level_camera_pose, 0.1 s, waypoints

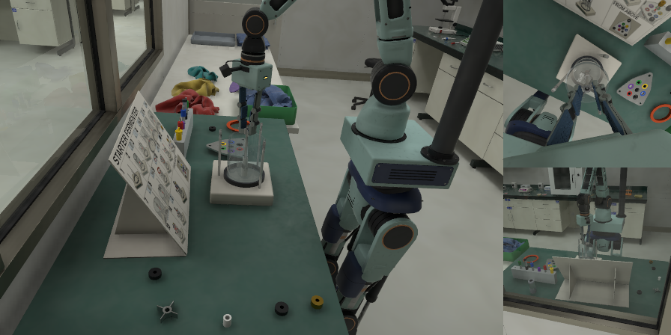R 21 429 982, 0 100 0, -74 0 67, 25. Base. Camera 642, 4 50 87, 100 -8 0
R505607495500600500426500567025 B500500500

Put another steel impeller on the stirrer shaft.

R505611495500600500427500568000
